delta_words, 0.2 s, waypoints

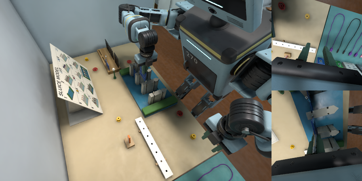R 58 572 578, -1 100 0, 90 1 43, 3. L 281 525 165, 1 100 0, 44 0 -90, 41. Base. Camera 757, 1 79 61, 100 -1 0

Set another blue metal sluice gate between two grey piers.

R left 1 down 5 away 1 tipright 1 close 3 L away 1 tipleft 1 B499500500
